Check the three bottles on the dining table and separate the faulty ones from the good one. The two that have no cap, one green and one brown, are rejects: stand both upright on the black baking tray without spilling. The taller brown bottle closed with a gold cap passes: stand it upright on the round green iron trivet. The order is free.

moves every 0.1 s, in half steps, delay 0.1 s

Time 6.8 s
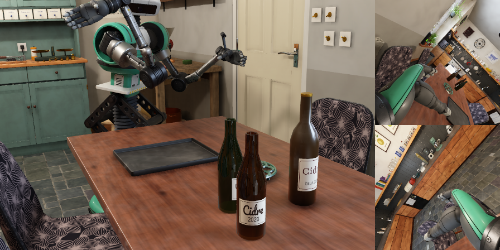C515 R411488612496515401404528508096t515488623i521606624m504606625r487607622l472604602e466553677 L554542740462512408408503538096t515512623i521394624m504394625r487393622l472396602e490584833

hold
Rm500498500
Ri498500500m500481499r500489501l500498501
Ri496500500m500456485r500458494l502476507
Ri495500500m502445462r502437467l506446496
Rm502459456r503449447l507439468
Ri498500500m502482469r502477457l505461455
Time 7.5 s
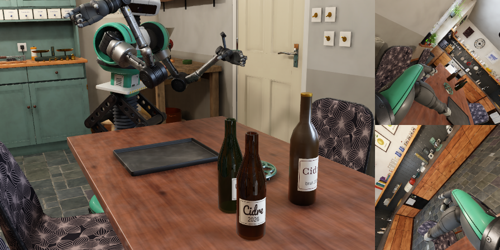C515 R411488612496515401404528508076t515488623i517605624m505553599r488550603l476563606e466553677 L554542740462512408408503538096t515512623i521394624m504394625r487393622l472396602e490584833

Rl501489465
Rm500499494r500500496l500501484
Ri500499500m500500495r500500495
R508504497502498501500t500506501i500494501l501500497
R518512493503494503500t500511501i500489501
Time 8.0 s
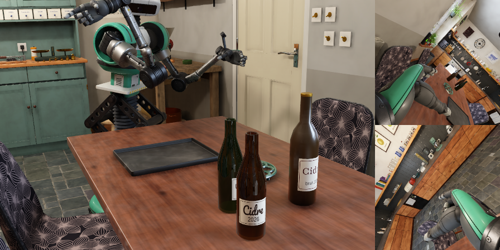C515 R411488612496515401404528508072t515488623i516605624m506543576r490540570l478539562e466553677 L554542740462512408408503538096t515512623i521394624m504394625r487393622l472396602e490584833

R536524487504488506500t500512501i500486501
R552534481505482509500t500512500i500493500e482544516
R568544475506476511500t500506500i500495500e467556512
R576550470509472515500i500497500e457560510
R582554468510468517500t500502500e466552518
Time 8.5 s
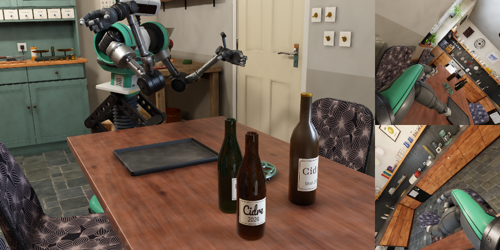C515 R425497607510519402402520494048t515504624i516590625m506543574r490540566l479539560e462562680 L554542740462512408408503538096t515512623i521394624m504394625r487393622l472396602e490584833

R583554468510466517500e465544515
R583554470511466516500i499500500e464538513
R581552470511468516500e475530513
R579552469511468516500e481522514
R581552470510466517500e480520507
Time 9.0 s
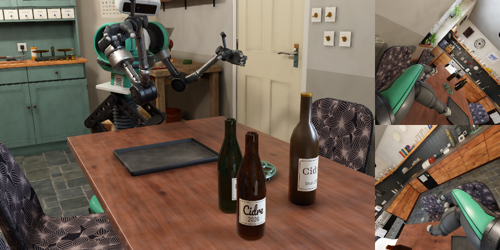C515 R448511599534531411406507466046t515505624i515588625m506543574r490540566l479539560e453573684 L554542740462512408408503538096t515512623i521394624m504394625r487393622l472396602e490584833

R579548469510466517500e483514504
R577550468510466517500e490508502
R576548470511468516500e495504502
R578548471511468516500
R579546469510466517500
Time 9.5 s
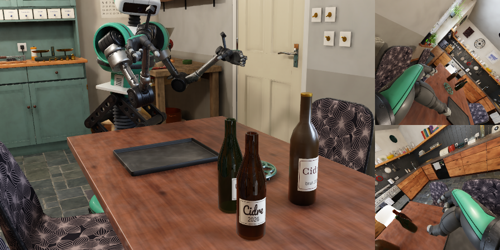C515 R468524592551544426418498442046t515505624i515588625m506543574r490540566l479539560e450577686 L554542740462512408408503538096t515512623i521394624m504394625r487393622l472396602e490585833

R577548468508466517500
R578546466508468517500
R580546467510468517500e517482490
R582546468511466516500e534474497
R584548467509466515500e544466499
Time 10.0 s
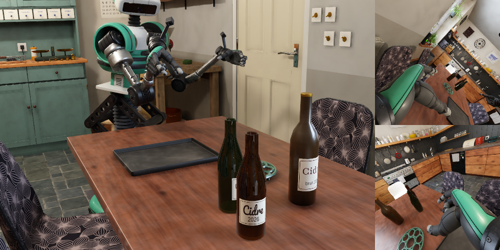C515 R490538584562559448440493421046t515505624i515588625m506543574r490540566l479539560e451574683 L554542740462512408408503538096t515512623i521394624m504394625r487393622l472396602e490585833

R585548465508468517500e537462490
R585550465508468517500e537454485
R585550465508468517500e540444483
R586550463509470515500e544432480
R582548466509472515500e541422476
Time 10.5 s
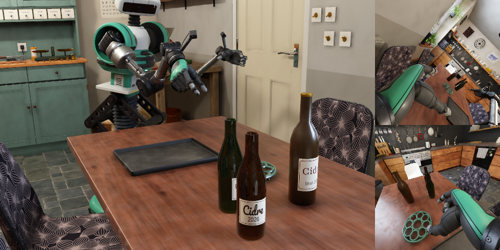C515 R515554575563574476470495405046t515505624i515588625m506543574r490540566l479539560e461563680 L554542740462512408408503538096t515512623i521394624m504394625r487393622l472396602e489584833

R577542468507474514500e532412470
R564532473504478511500e518418469
R547522481501484507500e501436468
R526512490500492504500
R509500495
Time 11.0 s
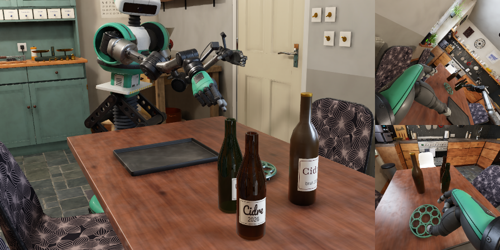C515 R533565569559581493491499400046t515505624i515588625m506543574r490540566l479539560e467543672 L554542740462512408408503538096t515512623i521394624m504394625r487393622l472396602e490585833

hold
hold
hold
hold
hold
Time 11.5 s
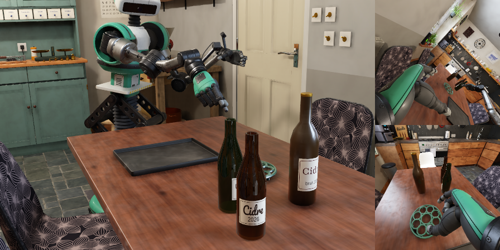C515 R533565569558581493491498400046t515505624i515588625m506543574r490540566l479539560e467541671 L554542740462512408408503538096t515512623i521394624m504394625r487393622l472396602e490584833

R498498499
hold
hold
hold
R500502500 L500504500
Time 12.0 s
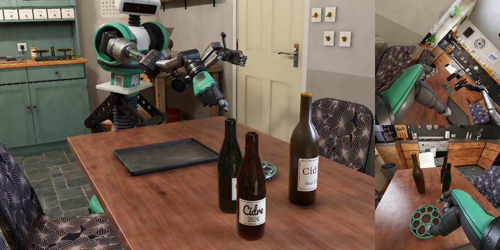C515 R533565569558581493491498400046t515505624i515588625m506543574r490540566l479539560e467541671 L554542740462512408408503538096t515512623i521394624m504394625r487393622l472396602e490584833

R500516500e506516501 L500516500e504514506
R500534500e513538501 L500532500e509530510
R503548499501500503500e516556503 L503546499501500503500e509544510
R503554499e516562503 L504552500e509548510
R502554501e516566503 L503554499e505550509
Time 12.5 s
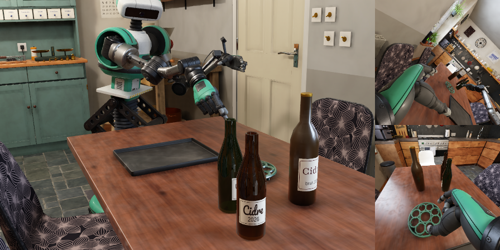C515 R533573568557582493490498400046t515505624i515588625m506543574r490540566l479539560e469548671 L555550740462512408408502538096t515512623i521394624m504394625r487393622l472396602e490590835

R500546500e516564503 L498546499e508548508
R500540500e517560501 L497540501e510548507
R500540500e517560501 L499540502e510548507
R500540500e515562500 L500540500e511548505
R500540500e515562500 L500540500e511548505
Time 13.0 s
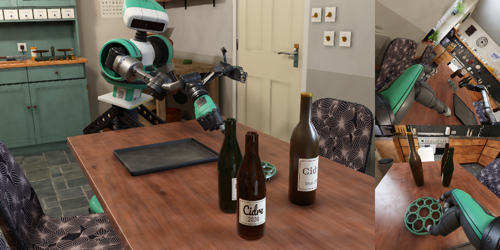C515 R533585568557582493490498400046t515505624i515588625m506543574r490540566l479539560e473565672 L555562740462512408408502538096t515512623i521394624m504394625r487393622l472396602e492603837

R500540500e515560500 L500538500e513548506
R500536500e516560498 L500536500e515548506
R499536502e514562497 L500536500e515550506
R499536502e514564497 L499536502e515548506
R500532500e513562495 L497534501e516548509
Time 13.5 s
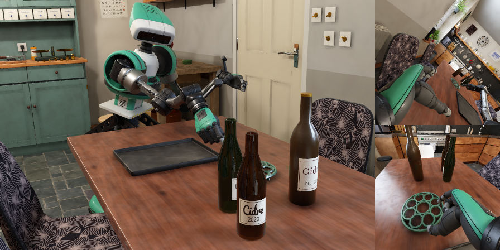C515 R533597569557582493490498400046t515505624i515588625m506543574r490540566l479539560e477582672 L555574740462512408408502538096t515512623i521394624m504394625r487393622l472396602e495616839

R498524499e514560493 L497526501e520546509
R497510501501500498500e513550490 L497514501498500499500e524538506
R497498501 L497500501e517516507
R498492499499498497500
hold
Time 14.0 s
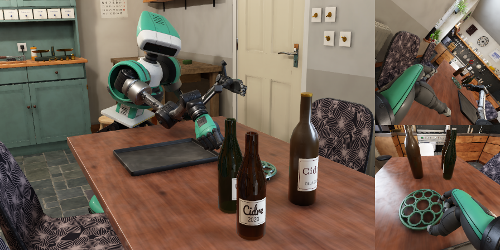C515 R533601569558581493490499400046t515505624i515588625m506543574r490540566l479539560e480596671 L555578740463512408408503538096t515512623i521394624m504394625r487393622l472396602e500626841

L497504501
hold
R503506499
R503508493501502503500 L500502500
R505510483500502504500e502480490
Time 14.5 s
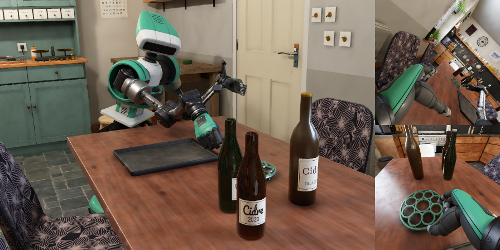C515 R533601568558581493491498400046t515505624i515588625m506543574r490540566l479539560e480595671 L554578740462511408408503538096t515512623i521394624m504394625r487393622l472396602e500626841

R513518471499500506500e502466481
R517524461501500507500e495458472
R517530460501502507500e489452465
R518532464499502506500e485452465
R515528476e485464474
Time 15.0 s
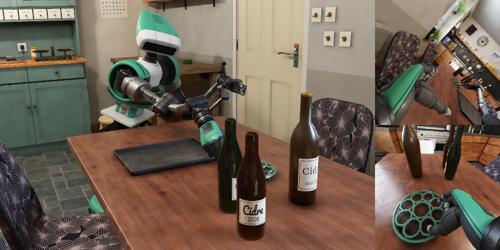C515 R537606561554584494490499400046t515505624i515588625m506543574r490540566l479539560e479586665 L554578740462511408408503538096t515512623i521394624m504394625r487393622l472396602e500626841

R509524489499500502500e489484484
R504514495
hold
R500500500 L500498500501500498500
hold
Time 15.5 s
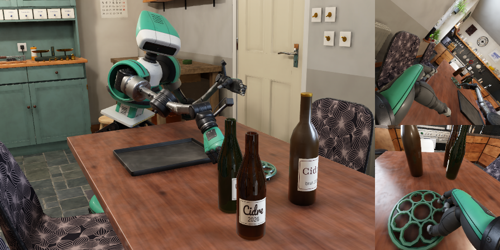C515 R539611557553585494490498400046t515505624i515588625m506543574r490540566l479539560e477581660 L554578740462512408408503538096t515512623i521394624m504394625r487393622l472396602e500626841

hold
hold
R501502503
hold
hold
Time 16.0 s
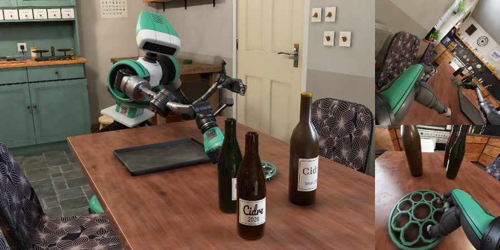C515 R539611558553585493490498400045t516506624i515588625m506543574r490540566l479539560e477581661 L554578740462512408408503538096t515512623i521394624m504394625r487393622l472396602e500626841

Rt499499500
hold
hold
R500504500
R500510500
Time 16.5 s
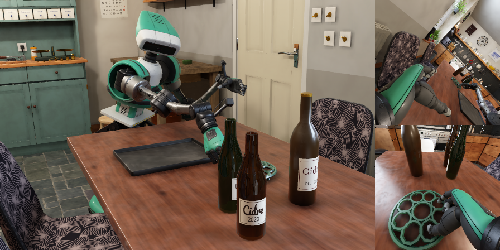C515 R539611558553585494490498400045t516506624i515588625m506543574r490540566l479539560e477581661 L554578740462512408408503538096t515512623i521394624m504394625r487393622l472396602e500626841

R503514499
R500500500
Rt497499500
Rt497499500
hold
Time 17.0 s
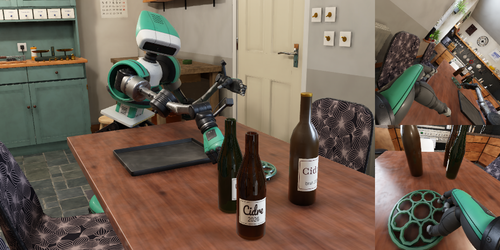C515 R539611557553585494490499400046t516505624i515588625m506543574r490540566l479539560e477581661 L554578740463512408408503538096t515512623i521394624m504394625r487393622l472396602e500626841

hold
hold
R500502500
R503506499503498499500t497500500
R505512498507496499500
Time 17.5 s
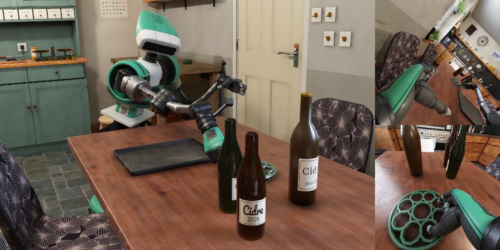C515 R539611558553585494490499400046t515505624i515588625m506543574r490540566l479539560e477581661 L554578740462512408408503538096t515512623i521394624m504394625r487393622l472396602e500626841

R505514498506496501500
Rt498500500
hold
hold
R507514505t499501499
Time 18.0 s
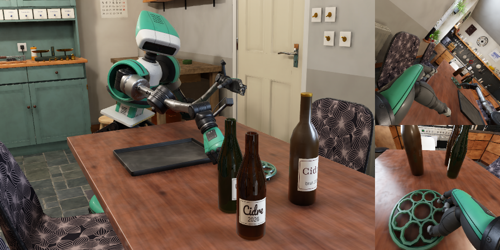C515 R539611557553585497492501400046t514504624i515588625m506543574r490540566l479539560e475577658 L554578741462512408408503538096t515512623i521394624m504394625r487393622l472396602e500626841

R510514513
R515514522t500501500
R520514530
R520514535t501498501i500496501
R518514534504500500500i500495501
